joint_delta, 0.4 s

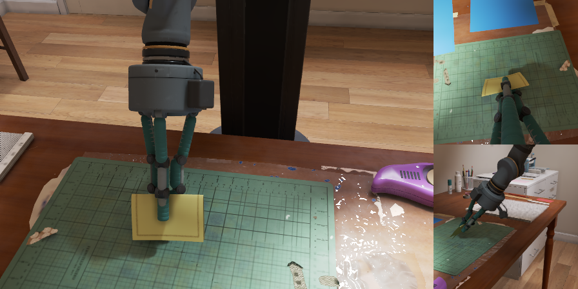R joints 72 -82 57 95 22 -10 -44, 677 -70 50, 59 5 -81, 48 -82 30, 11. Torso joints 721. Camera 1009 82 498, -72 -16 -68, -17 98 -4

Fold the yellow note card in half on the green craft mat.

R633366569475409331677499
